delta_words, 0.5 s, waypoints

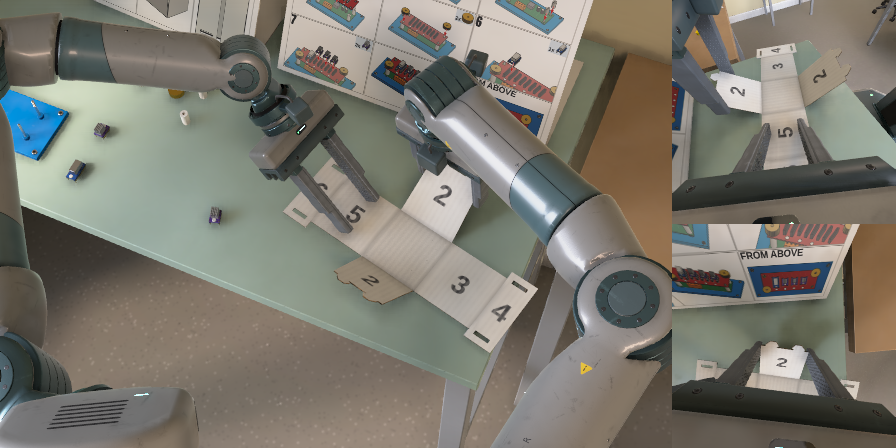R 93 1240 707, 10 99 13, 79 0 -62, 80. L -42 1265 679, 53 74 -41, -62 0 -79, 50. Base. Camera 1284, -5 89 46, 100 5 0

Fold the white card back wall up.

R left 11 up 18 near 16 tipaway 7 tipright 5 close 3 L down 3 tipaway 0 close 1 B500500500
